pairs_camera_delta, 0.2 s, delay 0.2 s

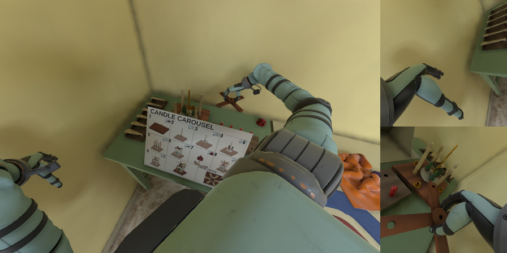R 234 -156 743, -4 62 78, -95 -26 16, 42, tips 13 9 104, 20 63 105, 6 63 106. L -408 136 383, -4 62 78, 66 61 -45, 81, tips 13 10 103, 18 -89 104, 3 -90 105. Base. Head -41 49. Camera 629, 4 -62 -78

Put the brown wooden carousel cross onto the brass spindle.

R: position x=-68 y=-48 z=-56 rotation rx=-0.1 ry=-0.1 rz=+0.7 grip=-15 thumb thumb_x=-1 thumb_y=+9 thumb_z=+0 index index_x=+0 index_y=-4 index_z=-1 middle middle_x=-1 middle_y=-4 middle_z=-1 | L: position x=+0 y=+0 z=+0 rotation rx=+0.1 ry=+0.0 rz=+0.0 | base forward=+0 left=+0 turn_left=+0.0
